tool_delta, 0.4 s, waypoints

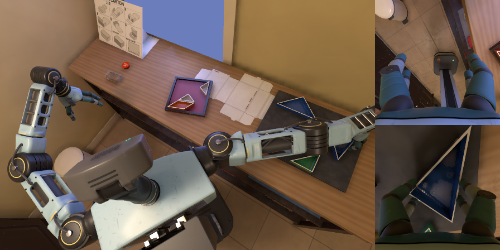R 561 925 311, 0 100 0, 68 -1 -73, 73, tips 20 -44 131, 19 45 131, -19 45 131, -19 -46 131. L -560 694 433, 0 100 0, 88 0 47, 112, tips 19 66 131, 19 -66 131, -19 -66 131, -19 66 131. Base. Camera 963, -13 90 42, 99 15 0

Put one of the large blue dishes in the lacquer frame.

R500493470500500498485t499522498i500465494m500463493r500534495 L500500500500500500500 B500500500
